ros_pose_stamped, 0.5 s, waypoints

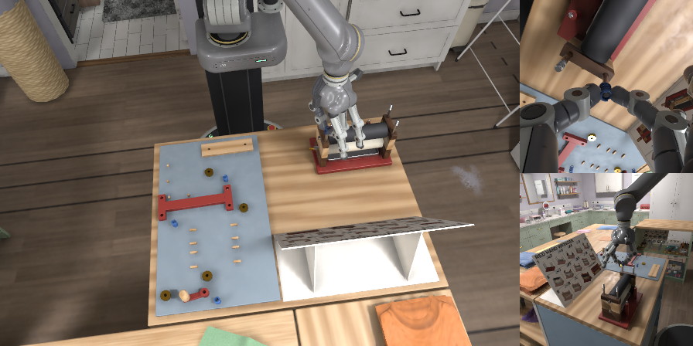R 483 238 199, 4 0 -100, 87 50 3, 8, tips 0 -18 174, 30 95 176, 0 14 176, -30 95 176. Base. Camera 1158 -5 1055, -54 4 -84, 13 99 -4
pose: {position: {x: 0.4834, y: 0.2382, z: 0.1994}, orientation: {x: 0.500, y: 0.866, z: 0.008, w: 0.018}}
gripper: {position: 0.0081}
thumb: {thumb_x: 0.0000, thumb_y: -0.0175, thumb_z: 0.1742}
index: {index_x: 0.0303, index_y: 0.0950, index_z: 0.1761}
middle: {middle_x: 0.0000, middle_y: 0.0139, middle_z: 0.1762}
ring: {ring_x: -0.0303, ring_y: 0.0946, ring_z: 0.1761}
base: {forward: 0.0000, left: 0.0000, turn_left: 0.000}

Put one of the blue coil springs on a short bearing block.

pose: {position: {x: 0.4838, y: 0.2384, z: 0.1827}, orientation: {x: 0.501, y: 0.865, z: 0.009, w: 0.014}}
gripper: {position: 0.0000}
thumb: {thumb_x: 0.0000, thumb_y: 0.0025, thumb_z: 0.1653}
index: {index_x: 0.0303, index_y: 0.0952, index_z: 0.1761}
middle: {middle_x: 0.0000, middle_y: -0.0173, middle_z: 0.1601}
ring: {ring_x: -0.0303, ring_y: 0.0942, ring_z: 0.1762}
